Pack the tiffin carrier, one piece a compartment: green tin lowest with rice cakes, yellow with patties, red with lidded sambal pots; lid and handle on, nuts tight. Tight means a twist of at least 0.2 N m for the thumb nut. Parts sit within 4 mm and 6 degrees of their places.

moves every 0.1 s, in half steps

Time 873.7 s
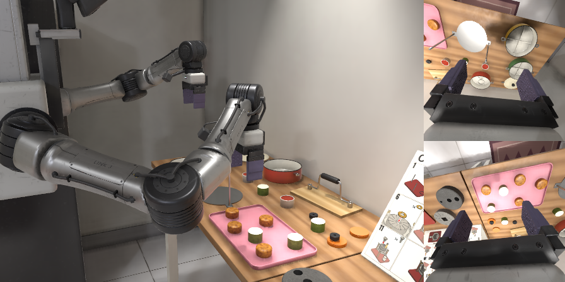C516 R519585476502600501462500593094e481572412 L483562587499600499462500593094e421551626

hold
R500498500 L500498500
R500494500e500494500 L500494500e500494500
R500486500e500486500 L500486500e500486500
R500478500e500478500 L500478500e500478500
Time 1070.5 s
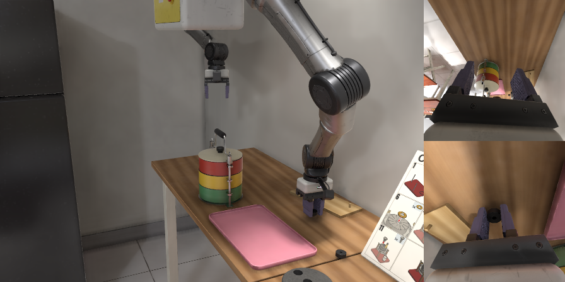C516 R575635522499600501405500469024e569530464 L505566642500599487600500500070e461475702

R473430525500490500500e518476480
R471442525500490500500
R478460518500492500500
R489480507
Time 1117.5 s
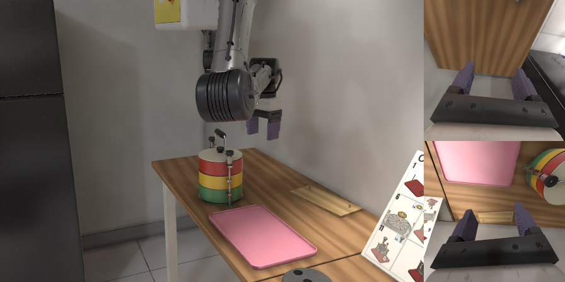C516 R535574518501600501438500579069e506531442 L499572623501600499407500464070e498490696

hold
hold
hold
hold
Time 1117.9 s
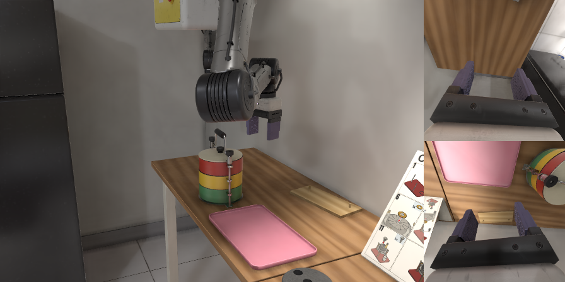C516 R535574519501600501438500579069e506531442 L499572623501600499407500464070e498490696

hold
hold
hold
hold
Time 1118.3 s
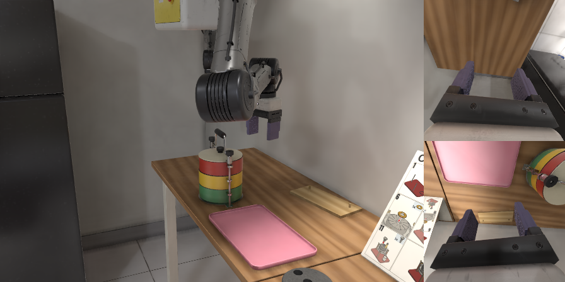C516 R535574519501600501438500579069e506531442 L499572623501600499407500464070e498490696

done
